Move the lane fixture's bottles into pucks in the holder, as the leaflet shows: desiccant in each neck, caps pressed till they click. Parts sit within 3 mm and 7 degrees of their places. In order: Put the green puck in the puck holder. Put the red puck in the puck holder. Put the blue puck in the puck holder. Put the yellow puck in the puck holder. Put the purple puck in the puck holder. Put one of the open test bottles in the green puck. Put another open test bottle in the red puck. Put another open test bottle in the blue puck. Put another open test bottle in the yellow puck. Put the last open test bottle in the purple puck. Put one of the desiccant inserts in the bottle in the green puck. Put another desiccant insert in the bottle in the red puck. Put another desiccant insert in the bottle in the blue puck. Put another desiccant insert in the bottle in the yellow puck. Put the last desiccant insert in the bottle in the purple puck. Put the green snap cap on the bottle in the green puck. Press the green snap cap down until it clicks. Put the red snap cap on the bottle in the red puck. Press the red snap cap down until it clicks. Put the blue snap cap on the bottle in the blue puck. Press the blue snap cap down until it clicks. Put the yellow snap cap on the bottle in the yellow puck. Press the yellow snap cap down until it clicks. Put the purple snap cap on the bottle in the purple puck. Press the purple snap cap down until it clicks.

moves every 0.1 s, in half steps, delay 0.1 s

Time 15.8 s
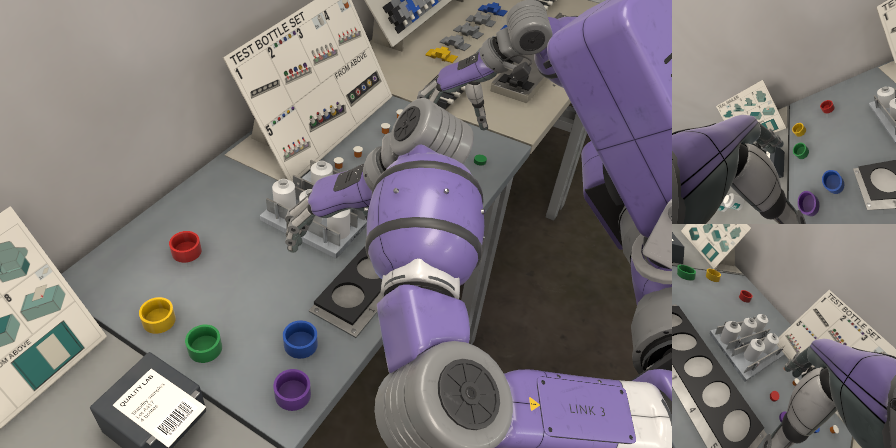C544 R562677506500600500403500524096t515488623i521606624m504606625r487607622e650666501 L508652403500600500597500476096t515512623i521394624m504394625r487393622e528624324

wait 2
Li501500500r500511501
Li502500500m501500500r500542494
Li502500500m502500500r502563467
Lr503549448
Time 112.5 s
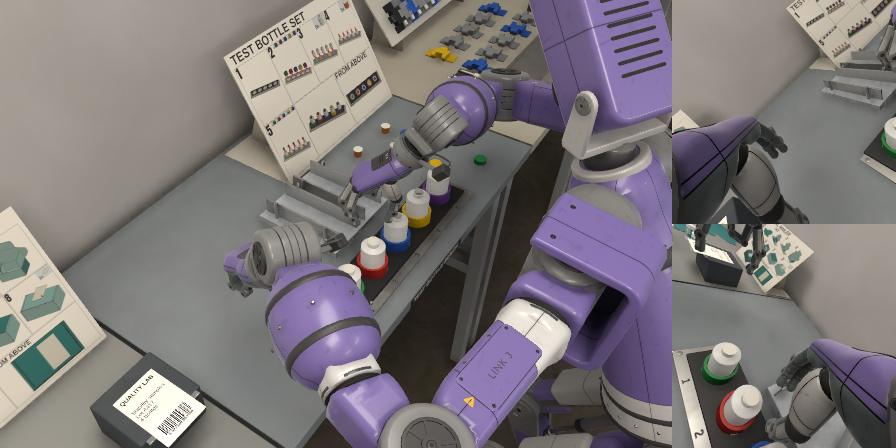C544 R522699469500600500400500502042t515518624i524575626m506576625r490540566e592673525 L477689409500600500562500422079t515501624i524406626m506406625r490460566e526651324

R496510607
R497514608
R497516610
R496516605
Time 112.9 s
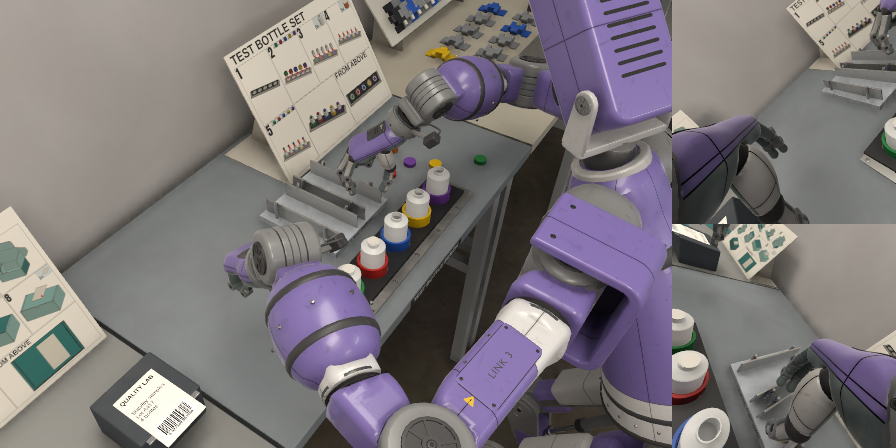C544 R521701492500600500400500502042t515518624i524575626m506576625r490540566e606672532 L477689409500600500562500422079t515501624i524406626m506406625r490460566e526651324

R496516607
R496516607500500500500
R497516603
R496516605
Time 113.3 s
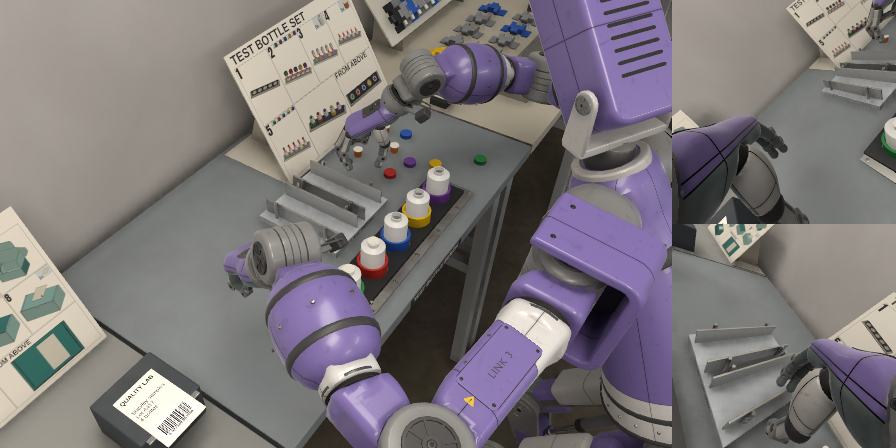C544 R520705515500600500400500502042t515518624i524575626m506576625r490540566e615672535 L477689409500600500562500422079t515501624i524406626m506406625r490460566e526651324

R496518607e519494506
R497524603e509494504
R498534595
R497544579
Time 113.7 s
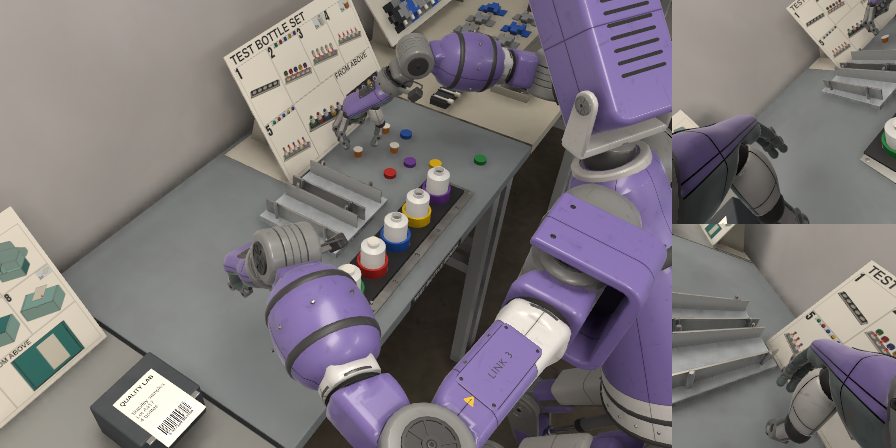C544 R519710537500600500400500502042t515518624i524575626m506576625r490540566e617672536 L477689409500600500562500422079t515501624i524406626m506406625r490460566e526651324

R498544551
R499534523
R499520506
hold
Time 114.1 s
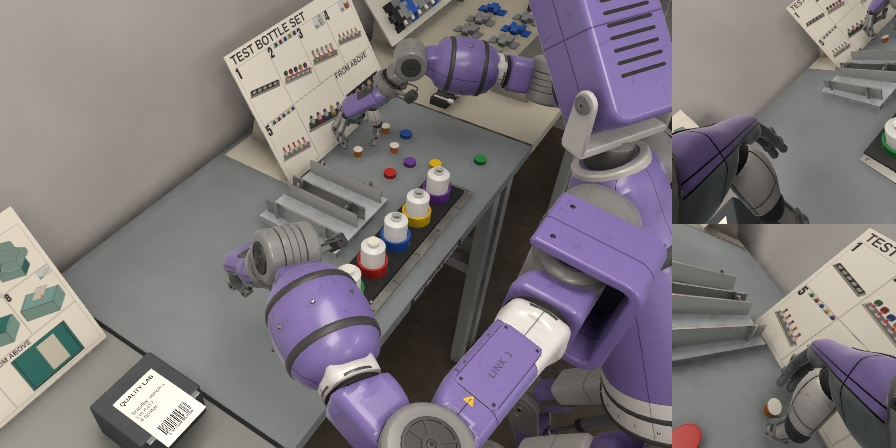C544 R519717544500600500400500502042t515518624i524575626m506576625r490540566e616674535 L477689409500600500562500422079t515501624i524406626m506406625r490460566e526651324

hold
hold
R501518498t500503500i500496500m500497500
R501534498t500508500i500491500m500492500
R500528500t500512500i500487500m500488500
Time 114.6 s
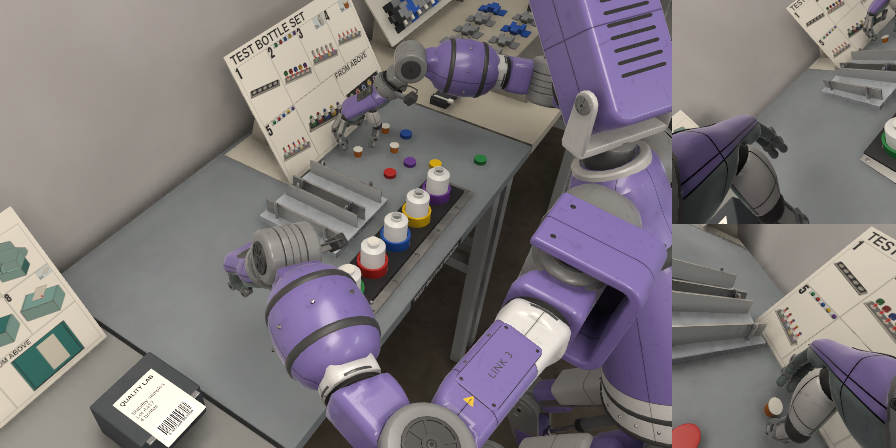C544 R519720544500600500400500502039t515519624i524572626m506574625r490540566e616676534 L477689409500600500562500422079t515501624i524406626m506406625r490460566e526651324

Rt500511500i500487500m500488500
Rt500511500i499493500m500489500
Rt500503500i499495500m500495500
Rm500499500
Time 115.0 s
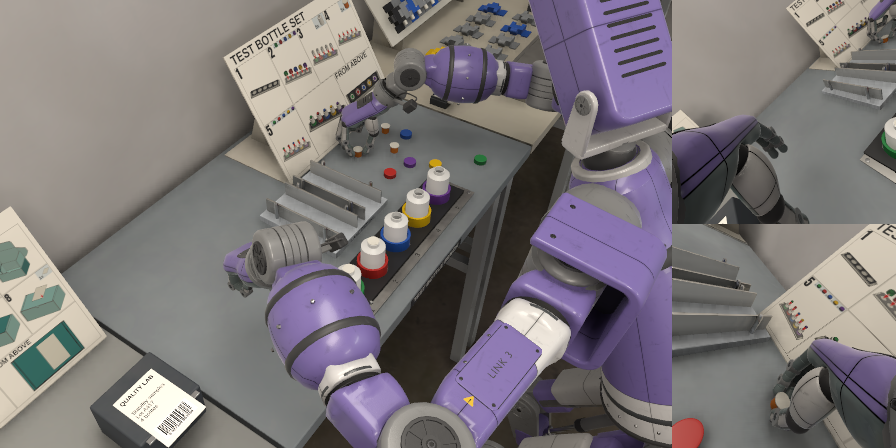C544 R519722544500600500400500502013t515532625i524560626m507560626r490540566e616676534 L477689409500600500562500422079t515501624i524406626m506406625r490460566e526651324

R501498498t500504498i500495498m500499498r500500499
R501488498t501509497i499495498m500497498r500500497
R501476494
R505458474t501507498i499496499r500500497
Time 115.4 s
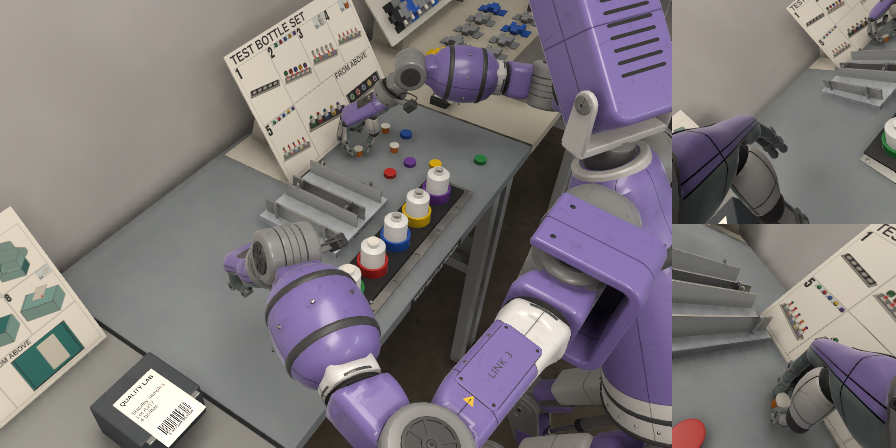C544 R519721543500600500400500502011t515532624i524558626m507559625r490540564e616676534 L477689409500600500562500422079t515501624i524406626m506406625r490460566e526651324

R510446450r500500497
R515444428
R518454412t501508498i499495498m499496499r500500497e514482508
R521460400
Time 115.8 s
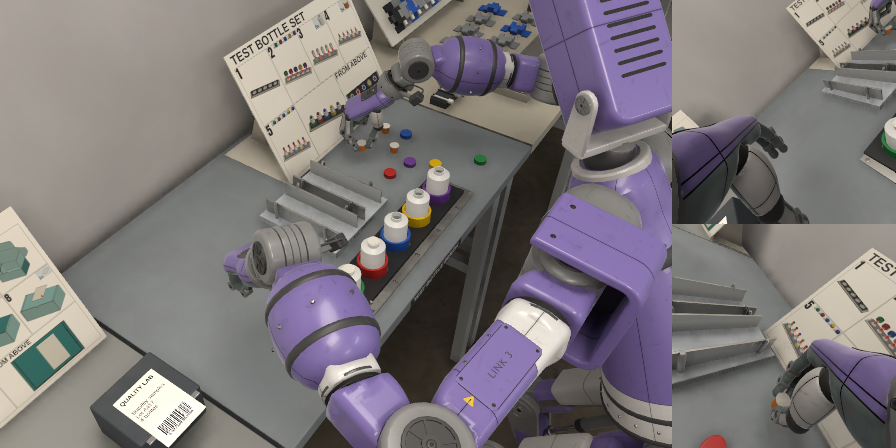C544 R521710531500600501400500502011t515533624i524558626m507559625r490540561e620672536 L477689409500600500562500422079t515501624i524406626m506406625r490460566e526651324

R522466398r500501497
R522468398m500497499
R522468398
R521468396r500501499
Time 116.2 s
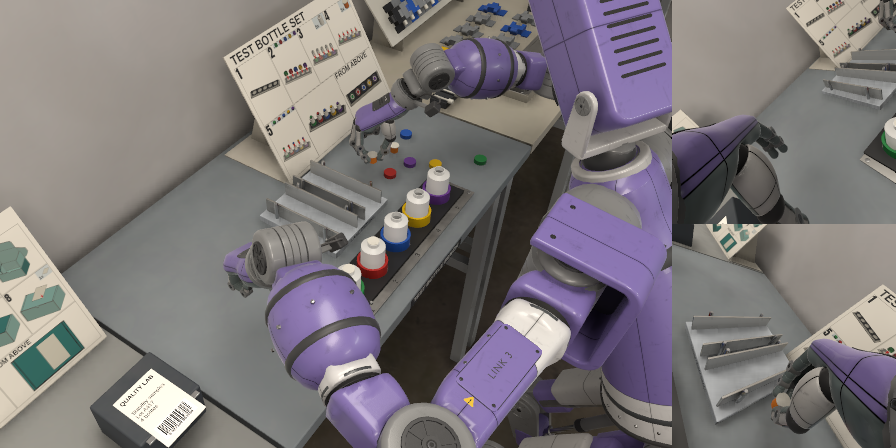C544 R526702510500600501400500503010t515533624i524557625m506559625r490541557e618671536 L477689409500600500562500422079t515501624i524406626m506406625r490460566e526651324

R520470398
R521472396
R522476398r500501499e447488486
R519488404
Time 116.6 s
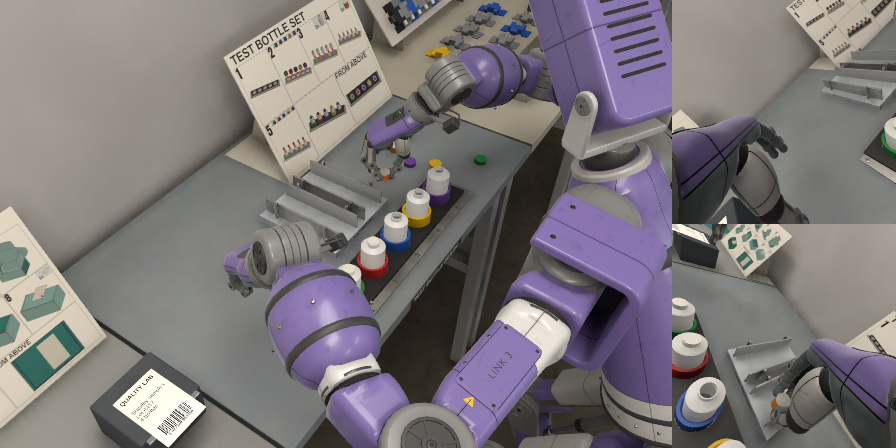C544 R531696487500600500400500502010t515533624i524557625m506559625r490542557e609670534 L477689409500600500562500422079t515501624i524406626m506406625r490460566e526651324

R517504416
R511520444
R507526475
R503518493
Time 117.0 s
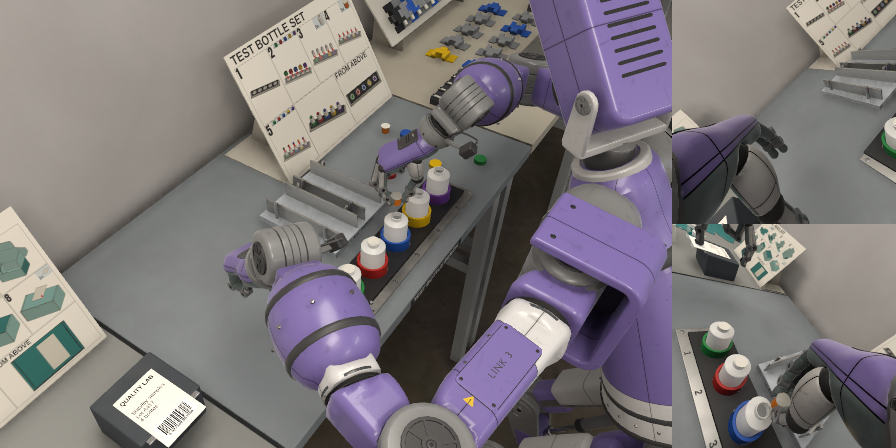C544 R534698472500600501400500502010t515533624i524557625m506559625r490543556e602672530 L477689409500600500562500422079t515501624i524406626m506406625r490460566e526651324

hold
hold
hold
R498510499
R498518499
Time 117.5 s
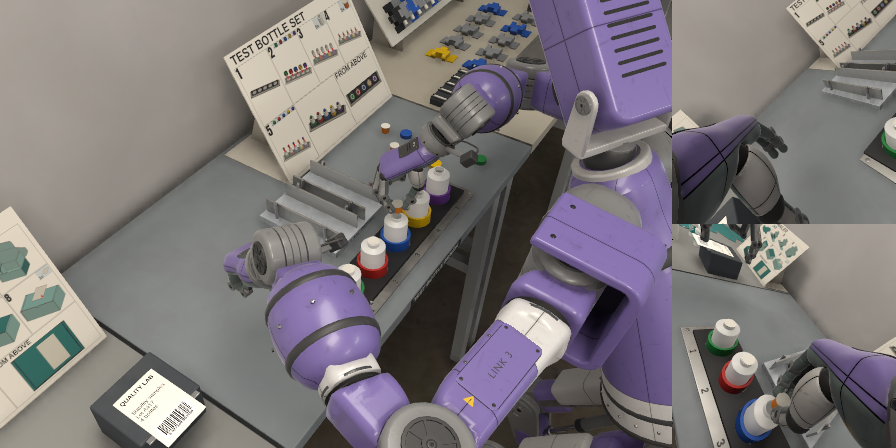C544 R534699472500600500400500502010t515533624i524557625m506559625r490543556e602673530 L477689409500600500562500422079t515501624i524406626m506406625r490460566e526651324

R498522499
R498518499
R500514500
R500508500
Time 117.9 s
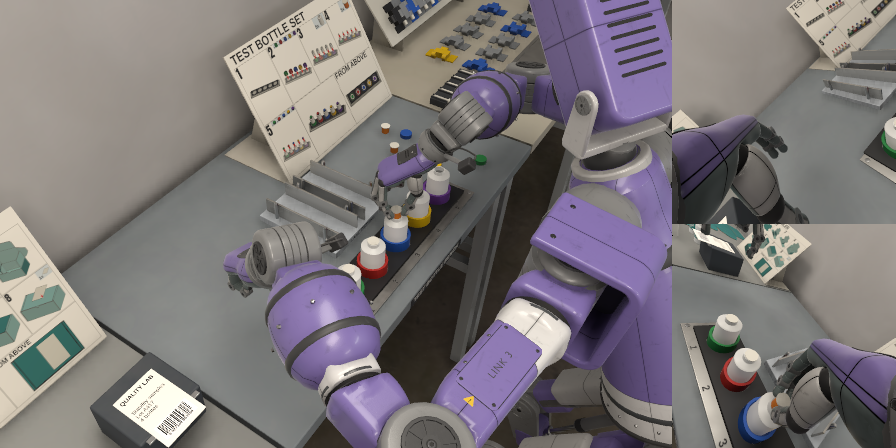C544 R534704472500600500400500502010t515533624i524557625m506559625r490543556e602675530 L477689409500600500562500422079t515501624i524406626m506406625r490460566e526651324

hold
hold
R500504500t500504499i500498499m500499499
Rt500499500i500499500m500499500
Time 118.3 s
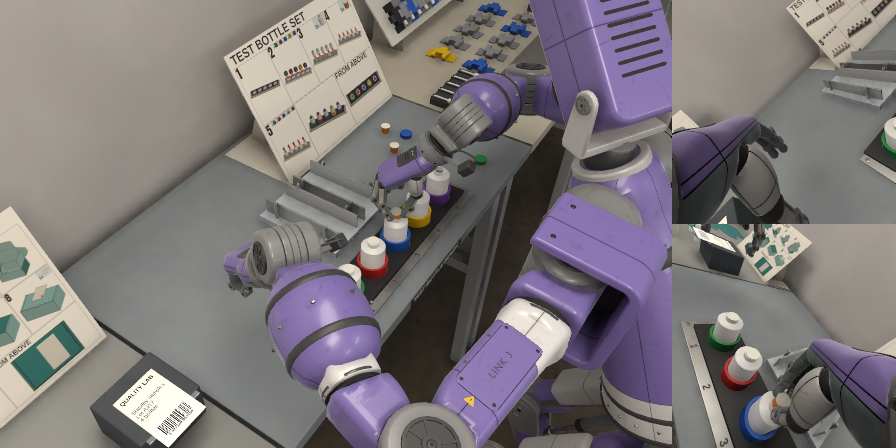C544 R534704472500600500400500502011t515532624i524558625m506559625r490543556e603675530 L477689409500600500562500422079t515501624i524406626m506406625r490460566e526651324

R500504500i500501500m500501500
Rt500499500i500502500m500502500
Rt500498500i500503500m500503500
Rt500497500i500503500m500503500
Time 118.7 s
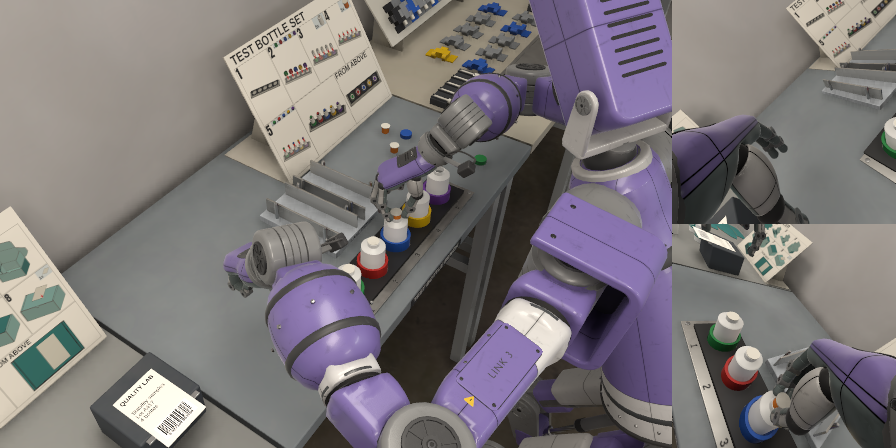C544 R534704472500600500400500502015t515530624i524560625m506561625r490543556e603676530 L477689409500600500562500422079t515501624i524406626m506406625r490460566e526651324

Rt500491500i500512500m500509500r500499504
R499498502t501485500i500515500m500513500r500498506
R499486506t500490500r500497507
R502472516t500497500i500505500r500499505
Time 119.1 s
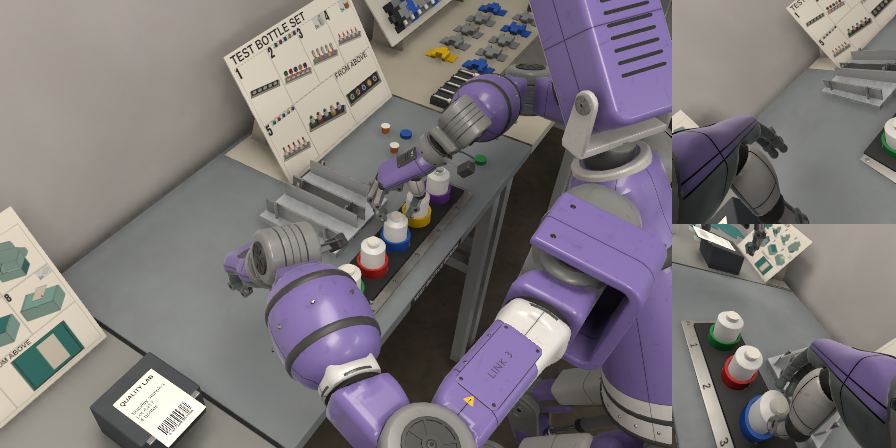C544 R534704472500600500400500502041t515517624i524574625m506573625r490541562e603675530 L477689409500600500562500422079t515501624i524406626m506406625r490460566e526651324

R502470546500498500500t500501500m500502500r500500504
R502476577500496500500
R502490601500494500500
R503502610500492500500e580482526
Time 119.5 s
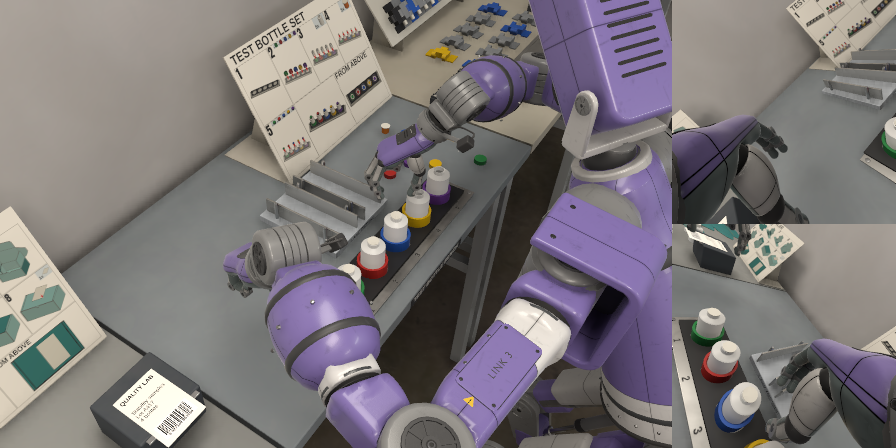C544 R534699487500600500400500499042t515518624i524575625m506575625r490540566e614671535 L477689409500600500562500422079t515501624i524406626m506406625r490460566e526651324

R503512610500492500500
R503514610500492500500
R502514612500490500500
R503516610500490500500
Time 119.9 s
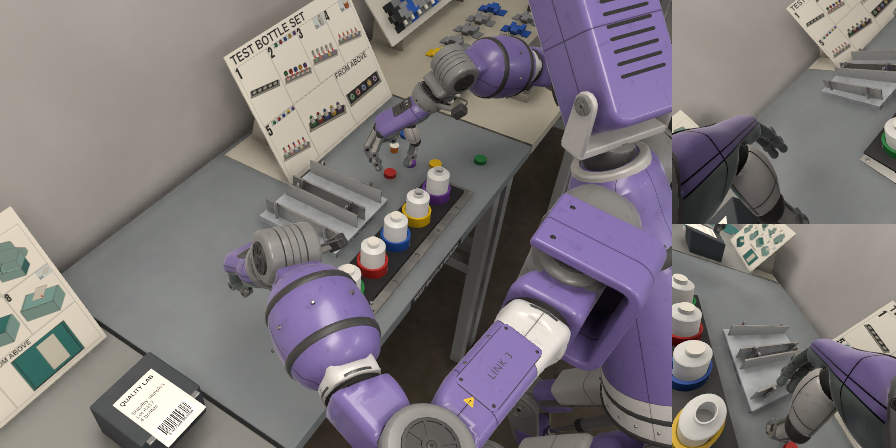C544 R535701511500600500400500493042t515518624i524575625m506575625r490541566e627669538 L477689409500600500562500422079t515501624i524406626m506406625r490460566e526651324

R501516614500490500500
R503516610500490500500
R503516610502490501500
R503516610502490501500
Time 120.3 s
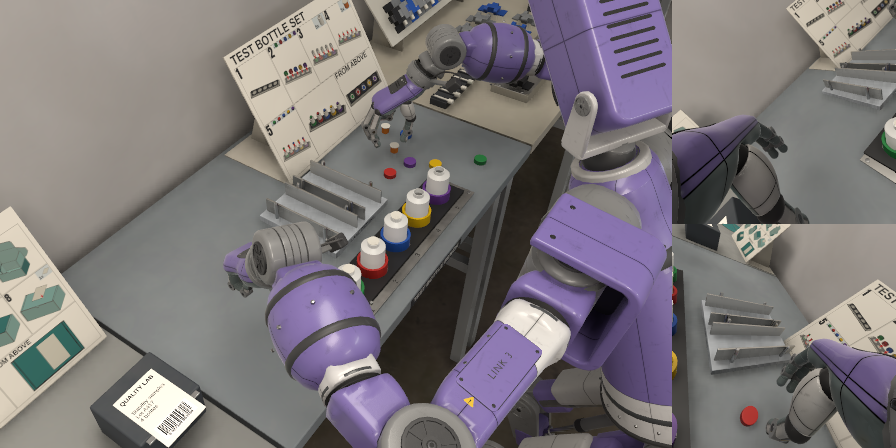C544 R535705535500600500401500485042t515518624i524575625m506575625r490541566e631669538 L477689409500600500562500422079t515501624i524406626m506406625r490460566e526651324

R501518609502490501500e483496499
R502522607500490500500
R501532598502492501500
R504546587503494499500
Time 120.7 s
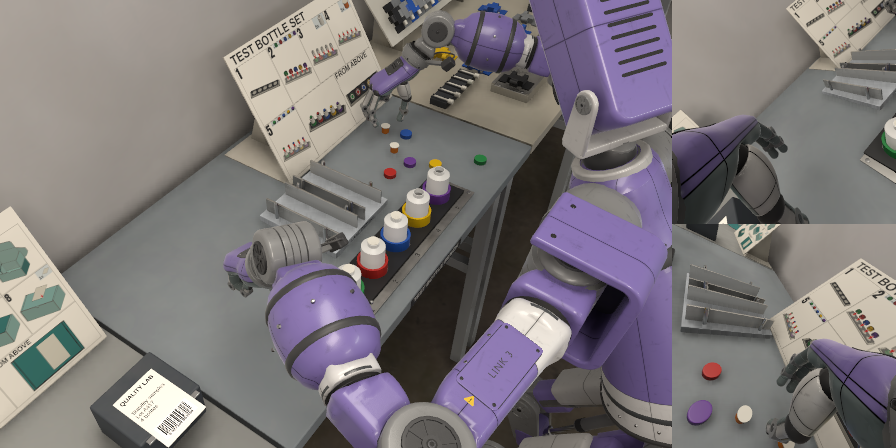C544 R535710558500600499402500478042t515518624i524575625m506575625r490541566e626669538 L477689409500600500562500422079t515501624i524406626m506406625r490460566e526651324

R503544560
R500536526502498501500
R499522508
R501508503
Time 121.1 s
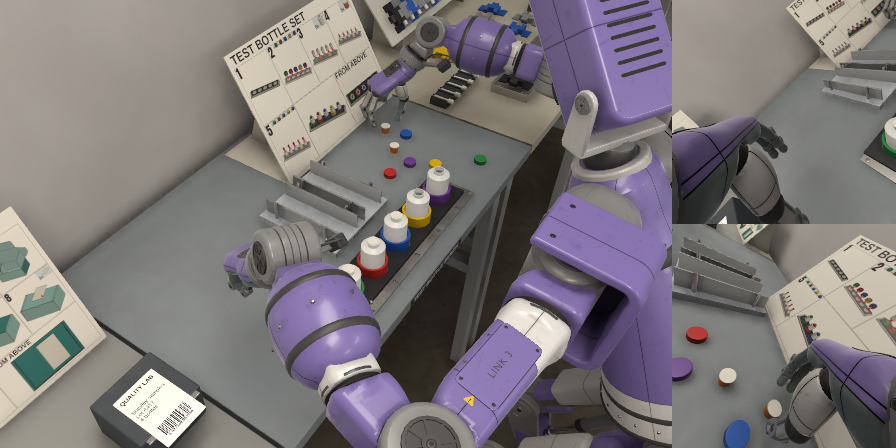C544 R536718566500600500403500476042t515518624i524575625m506575625r490541566e621672536 L477689409500600500562500422079t515501624i524406626m506406625r490460566e526651324

hold
hold
R500518500t500503500i500497500m500498500
R500532500t500508500i500491500m500492500
R500526500t500512500i500488500m500489500
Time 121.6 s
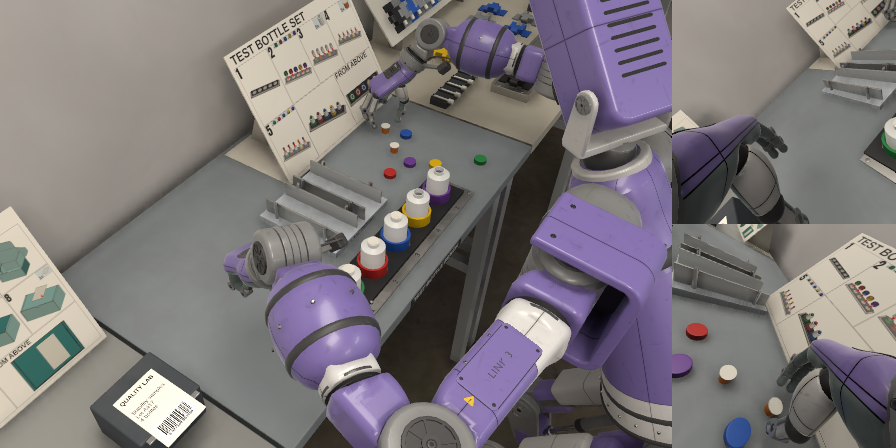C544 R536720566500600500403500476039t515520624i524573625m506574625r490541566e621673536 L477689409500600500562500422079t515501624i524406626m506406625r490460566e526651324

Rt500511500i500487500m500489500
Rt500510500i500494500m500489500
Rt500503500i500494500m500495500
Rm500496500
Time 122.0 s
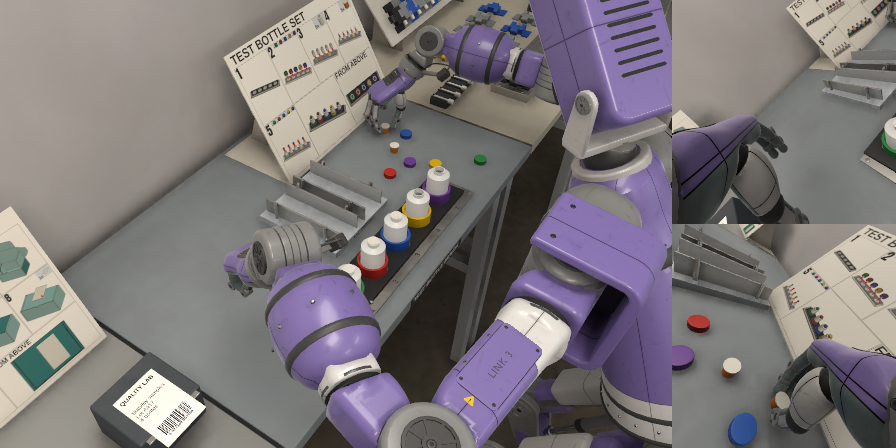C544 R536722566500600500403500476013t515532625i524561626m506560625r490541566e621674536 L477689409500600500562500422079t515501624i524406626m506406625r490460566e526651324

R500498500t500503499i499497499m500499499
R501488498t501508498i499498499m500498499r500500497
R501474492t501506498m500500499
R504456469t500507498i500496499m500497499r500500497
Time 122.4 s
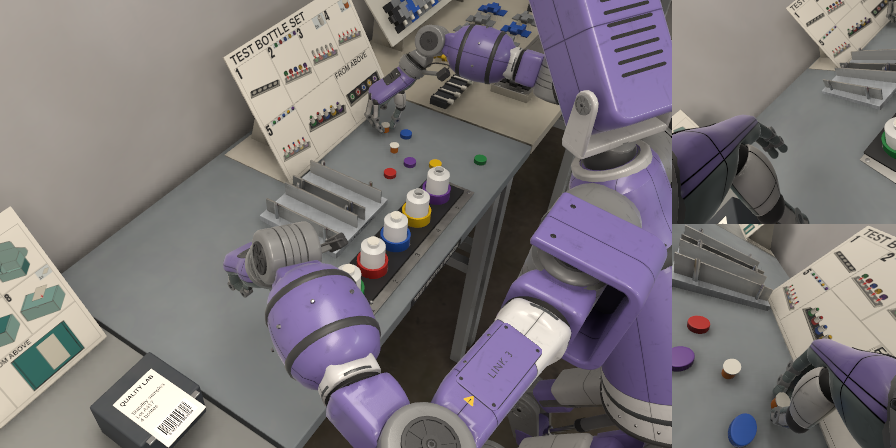C544 R536720566500600500403500476011t515533624i524559626m506560625r490541564e622673536 L477689409500600500562500422079t515501624i524406626m506406625r490460566e526651324

R507444444t500505499r500500497
R511446418t500506499m500496499e547476512
R513456403i499496499r500500497e549480508
R515464393t501508498r500501497
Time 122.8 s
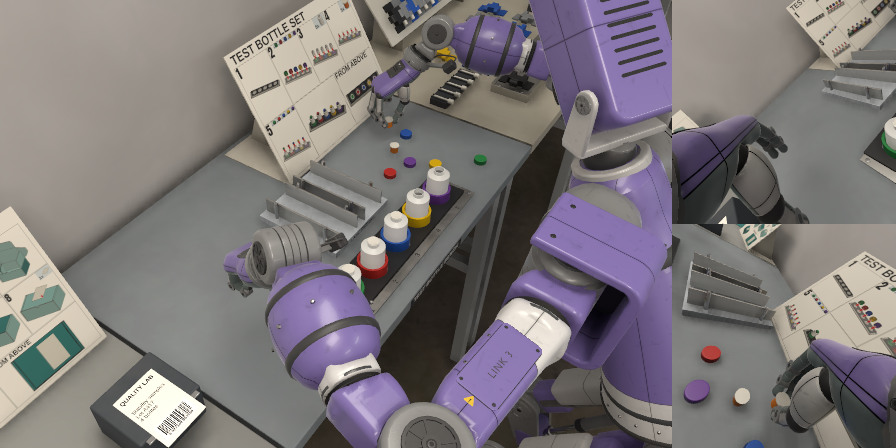C544 R538710552500600501403500476011t515533624i524558626m506559625r490541560e631669538 L477689409500600500562500422079t515501624i524406626m506406625r490460566e526651324

R514468391498500499500t501509497m500496498
R515468389r500501498
R513470393i499495498r500501498
R514468391
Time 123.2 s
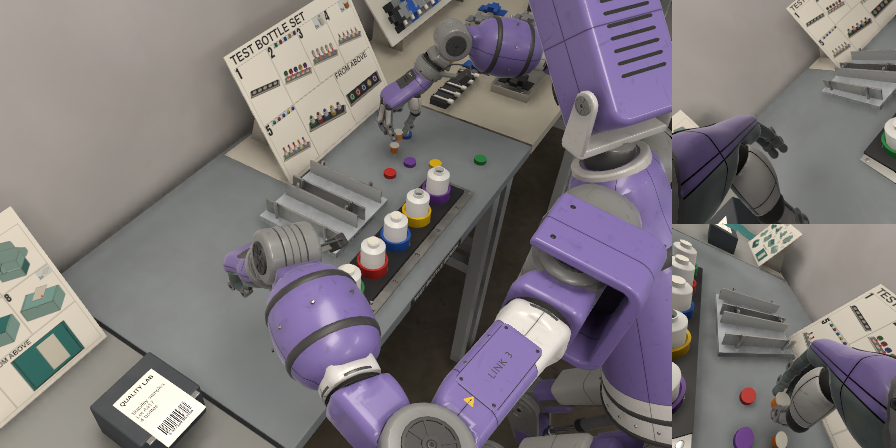C544 R541702529500600501403500477010t515533624i524558626m507559625r490542557e637667538 L477689409500600500562500422079t515501624i524406626m506406625r490460566e526651324

R514468391
R514470391
R513476393e473492502
R514490397
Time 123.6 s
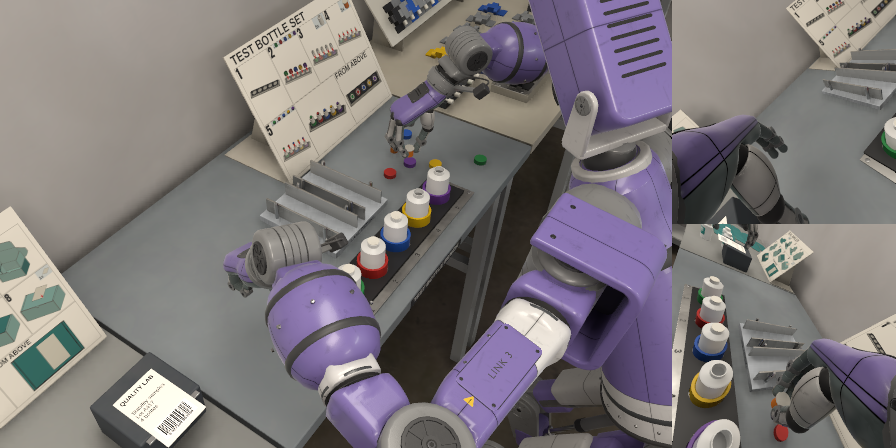C544 R544696505500600501403500477010t515533624i524558625m507559625r490542556e633666539 L477689409500600500562500422079t515501624i524406626m506406625r490460566e526651324

R511504409
R507520438
R504526471
R502520490t501506498i499497499r500501500
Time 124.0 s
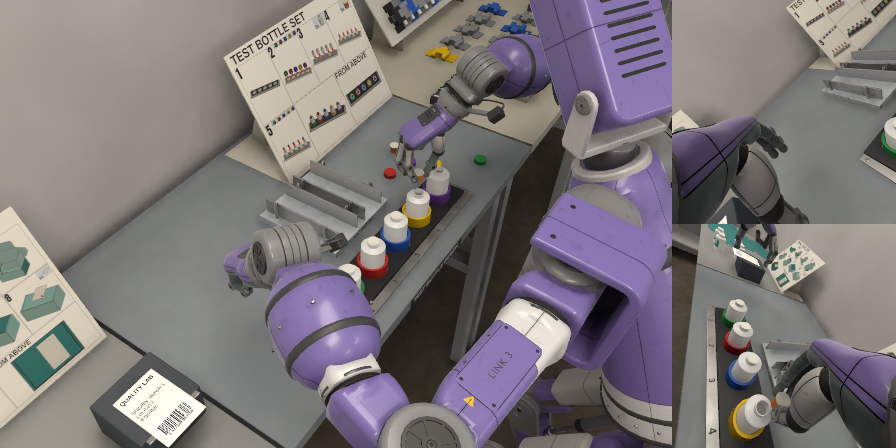C544 R546698489500600501403500477010t515533624i524558625m507559625r490542556e628668538 L477689409500600500562500422079t515501624i524406626m506406625r490460566e526651324

Rt501505499m499497499r500500501
hold
Rt500506499
Rm500498499r500500501
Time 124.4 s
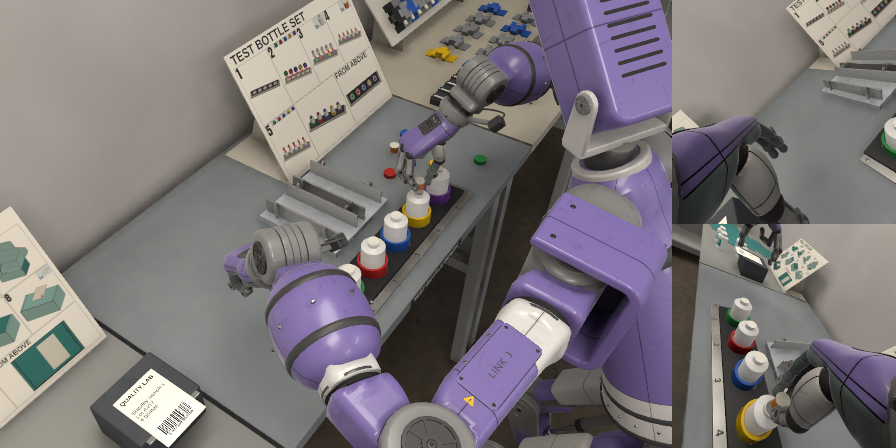C544 R546699488500600500403500476011t516533624i524558625m506559625r490542557e628669538 L477689409500600500562500422079t515501624i524406626m506406625r490460566e526651324

R500508500
R500516500
R500520500
R499518502
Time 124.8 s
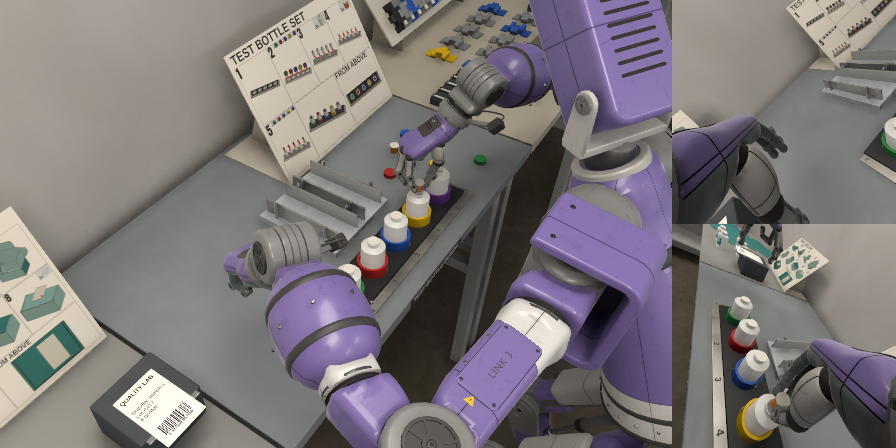C544 R546702488500600500403500476011t515533624i524558625m506559625r490543558e629670538 L477689409500600500562500422079t515501624i524406626m506406625r490460566e526651324

R499512502
R500508500
hold
hold
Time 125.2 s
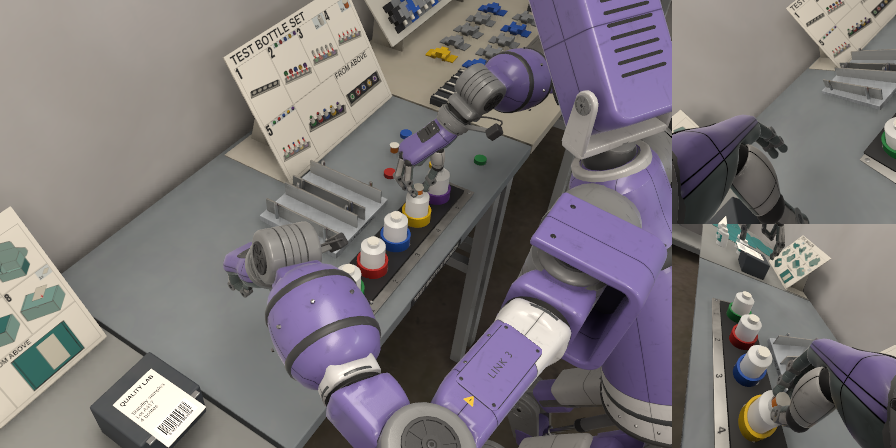C544 R546704489500600500403500476011t515533624i524558625m506559625r490543558e629671538 L477689409500600500562500422079t515501624i524406626m506406625r490460566e526651324

R500502500
R500504500t500503500i500499500m500499500
Rt500499500i500501500m500501500
hold
Rt500499500i500502500m500502500
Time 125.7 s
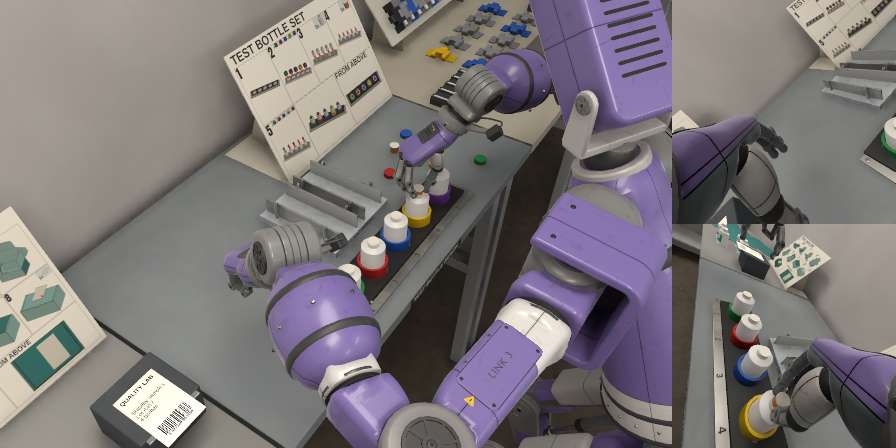C544 R546704489500600500403500476013t515531625i524559625m506560625r490543558e629671538 L477689409500600500562500422079t515501624i524406626m506406625r490460566e526651324

Rt500498500i500502500m500502500
R500502500t500496500i500504500m500504500
Rt500490500i500511500m500509500r500499503
R499498502t500487500i500514500m500513500r500499505
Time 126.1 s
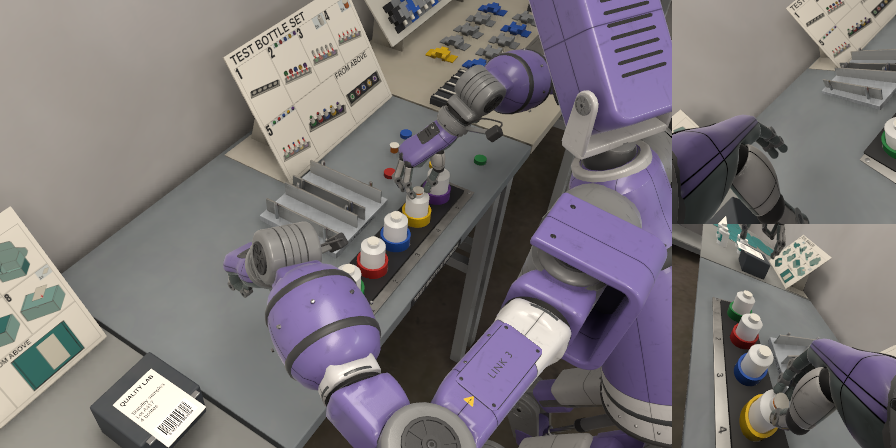C544 R546705489500600500403500476023t515527625i524565626m506565625r490542559e630671537 L477689409500600500562500422079t515501624i524406626m506406625r490460566e526651324

R499486506t500491500r500498506
R498474519t500496500r500499505
R495476548500502500500
R491486581500506500500
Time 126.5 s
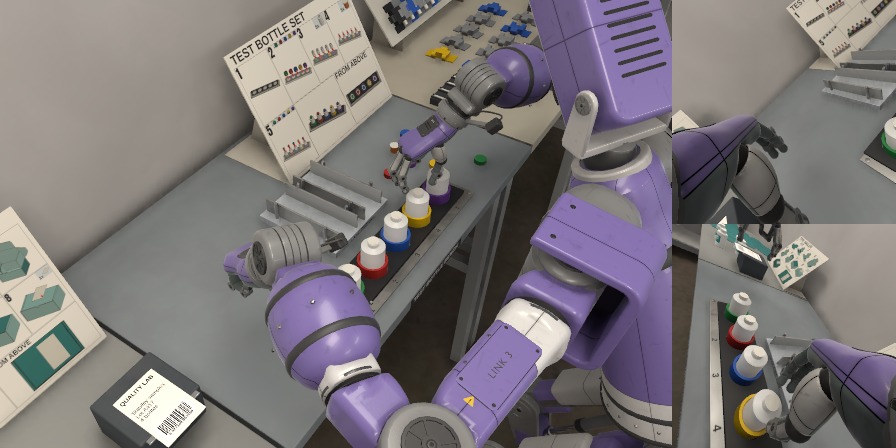C544 R546701494500600500403500477042t515518625i524576626m506575625r490540565e631669538 L477689409500600500562500422079t515501624i524406626m506406625r490460566e526651324

R490502600500508500500
R488516610500510500500
R488522610500510500500
R489524613500510500500e515494500
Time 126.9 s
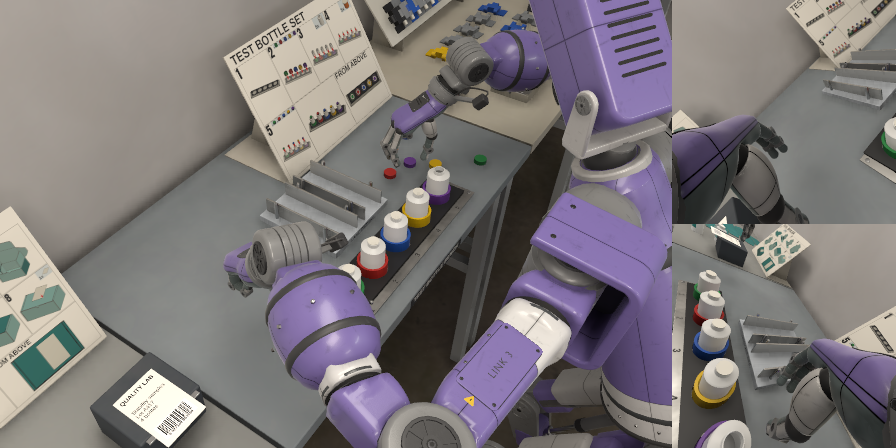C544 R543703516500600500401500483043t515518625i524576626m506575625r490541566e638668538 L477689409500600500562500422079t515501624i524406626m506406625r490460566e526651324

R489526613500512500500
R488530610502512501500
R488540599502510501500
R491548587502508501500
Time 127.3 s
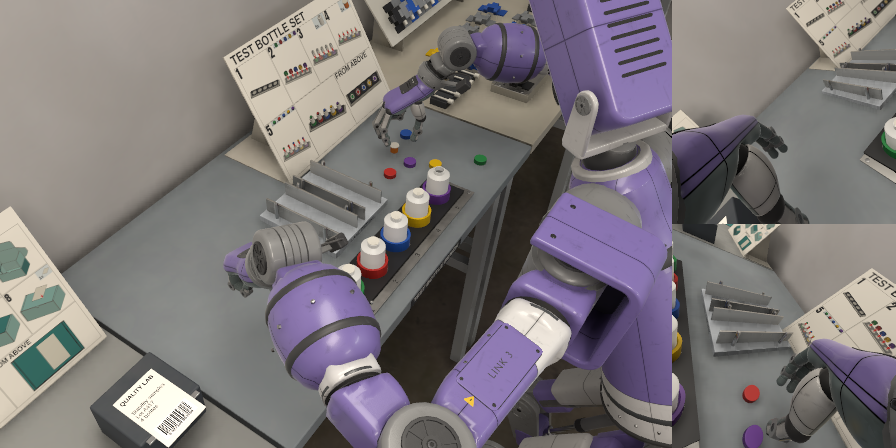C544 R540710539500600499400500491043t515518625i524576626m506575625r490541566e638669538 L477689409500600500562500422079t515501624i524406626m506406625r490460566e526651324

R495546557
R497538527
R497522507502502501500
hold
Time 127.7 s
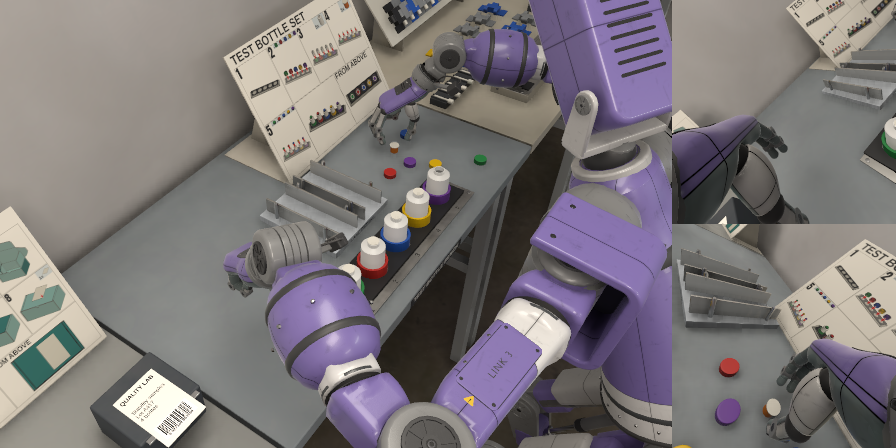C544 R540717547500600500400500493043t515518625i524576626m506575625r490541566e636671537 L477689409500600500562500422079t515501624i524406626m506406625r490460566e526651324

R501500498500500500500
hold
hold
R501518498t500505500i499497500m500498500
R501534498t500511500i499491500m500492500
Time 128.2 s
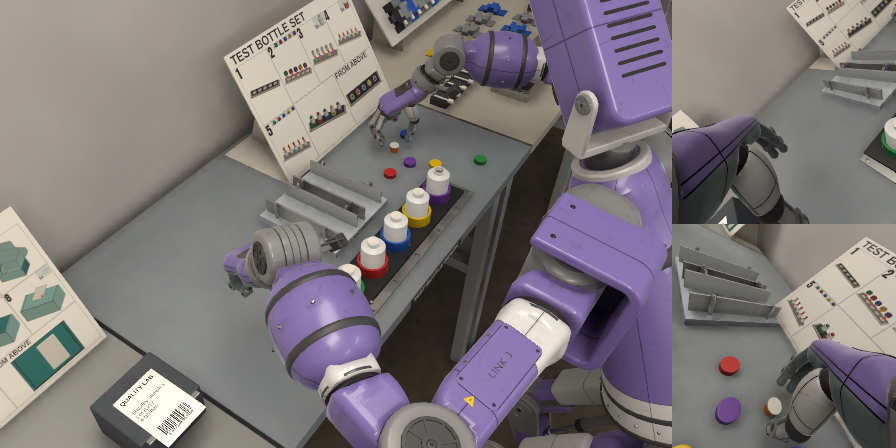C544 R540718547500600500400500494042t515518625i524576626m506575625r490541566e636672537 L477689409500600500562500422079t515501624i524406626m506406625r490460566e526651324

R501528498t500514500i500488500m500488500
Rt500513500i500487500m500488500
Rt500505500m500489500
Rt500505500i500494500m500495500
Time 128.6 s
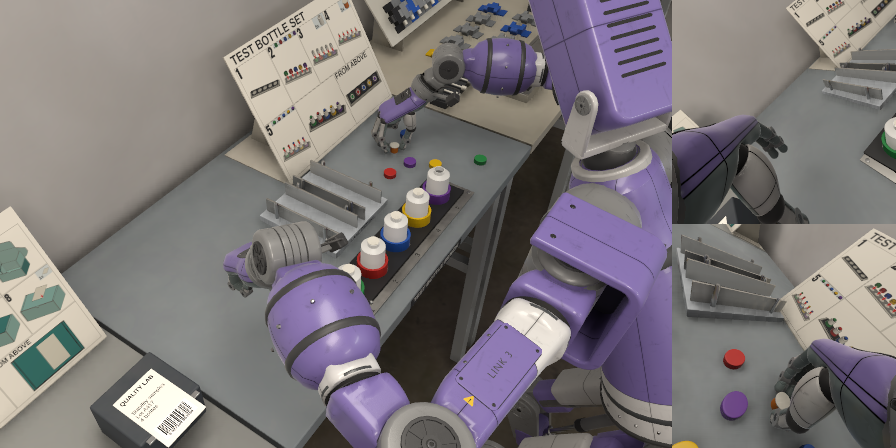C544 R540722547500600500400500493014t515533625i524562626m506562625r490541566e636673537 L477689409500600500562500422079t515501624i524406626m506406625r490460566e526651324

Rt500502499i500498499m500500499
Rt501508498i500498499m500500499r500500499
R500490500t501511496i499496498m500497498r500500497
R502478494t501508498i499496499
